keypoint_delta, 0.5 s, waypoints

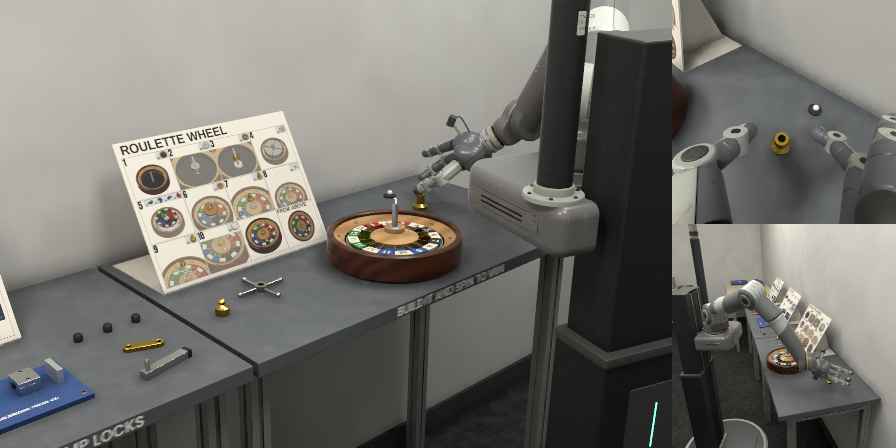R 213 631 2003, -79 59 18, 20 -4 98, 71, tips 0 -48 175, 30 123 159, 0 46 178, -30 125 157. Base. Camera 701, 0 35 94, 100 0 0

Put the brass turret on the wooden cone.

R499539499499500497501499505t500500500i500502498m500500500r500499501 B500500500
